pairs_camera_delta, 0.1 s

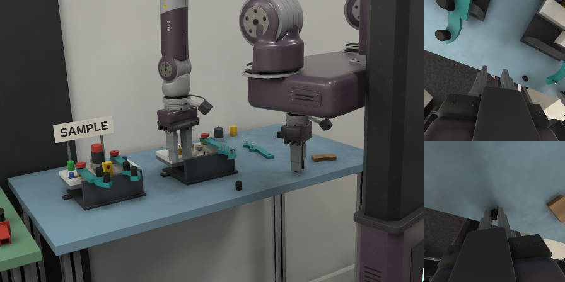R 245 70 1551, 4 96 27, 50 -26 83, 17. L -80 35 1383, 4 96 28, 72 -23 65, 33. Base. Camera 527, -5 -96 -27

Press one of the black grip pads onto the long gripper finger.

R: position x=-27 y=-25 z=-6 rotation rx=-0.1 ry=-1.9 rz=-0.6 grip=-17 | L: position x=+0 y=+0 z=+0 | base forward=+0 left=+0 turn_left=+0.0
